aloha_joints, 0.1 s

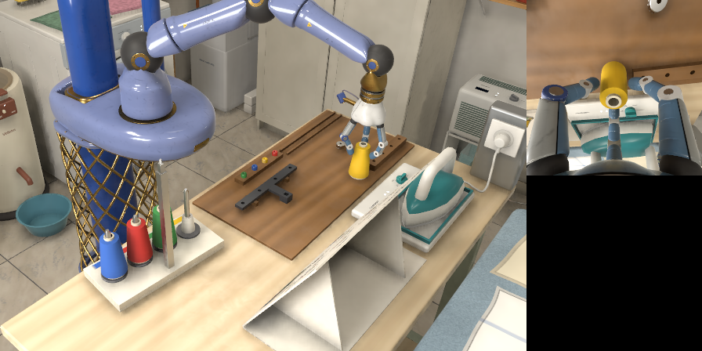R joints -42 60 -40 60 36 71 -46, 615 241 93, 0 0 -100, 61 79 0, 48, tips 0 -33 146, 28 16 146, -27 16 147. Torso joints 594. Base. Camera 1142 -930 916, -47 65 -59, 79 61 4
[-0.729, 1.044, -0.693, 1.040, 0.620, 1.246, -0.804, 0.34, 0.000, -0.033, 0.146, 0.028, 0.016, 0.146, -0.027, 0.016, 0.147, 0.594, 0.000, 0.000, 0.000]

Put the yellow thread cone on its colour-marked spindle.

[-0.729, 1.043, -0.693, 1.040, 0.620, 1.246, -0.804, 0.28, 0.000, -0.029, 0.146, 0.024, 0.014, 0.146, -0.022, 0.013, 0.147, 0.594, 0.000, 0.000, 0.000]
